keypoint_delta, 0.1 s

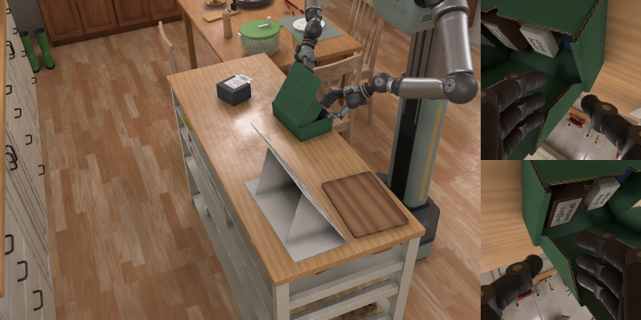R 165 1118 1924, -38 61 -70, 66 -36 -66, 33, tips 0 -27 145, 23 23 146, 0 23 146, -23 23 146. L 271 1132 1698, -81 55 18, 9 43 -90, 35, tips 0 30 145, 23 -23 147, 0 -23 147, -23 -24 147. Base. Camera 1259, -4 63 78, 100 7 0

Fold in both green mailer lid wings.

R471463502522538534529527511t500495500i500508500m500507500r500507501 L493487473524534497505500525t500512500i500487500m500487500r500488500 B500500500
